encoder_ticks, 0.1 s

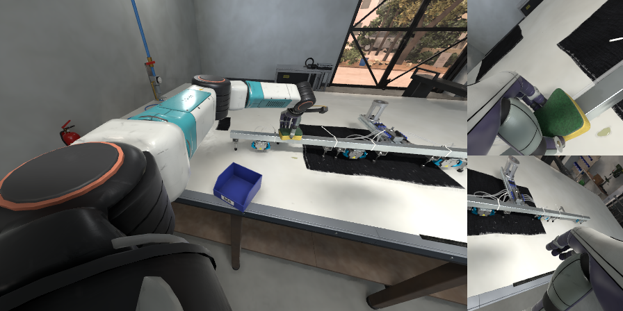R joints 114 19 -91 82 -106 81 -115, 623 9 347, 0 0 -100, 100 0 0, 93, tips 15 -10 122, 21 103 119, 4 105 123, -13 105 119, -28 101 98. L joints 92 55 -95 69 56 -69 73, 658 478 136, 0 0 -100, -66 -75 0, 44, tips 16 -14 123, 21 -73 124, 4 -72 123, -13 -68 120, -28 -68 107. Torso joints 380. Camera 97 73 500, 41 67 -62, 85 -53 0
3342,2259,1011,2982,848,2973,738,93,15,-10,122,21,103,119,4,105,123,-13,105,119,-28,101,98,3093,2668,967,2835,2683,1267,2873,44,16,-14,123,21,-73,124,4,-72,123,-13,-68,120,-28,-68,107,380

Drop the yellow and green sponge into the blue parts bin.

3342,2258,1011,2982,847,2973,738,93,15,-10,122,21,103,119,4,105,123,-13,105,119,-28,101,98,3097,2670,969,2836,2685,1260,2868,29,15,-22,122,21,-69,123,4,-71,123,-12,-65,120,-28,-67,107,380
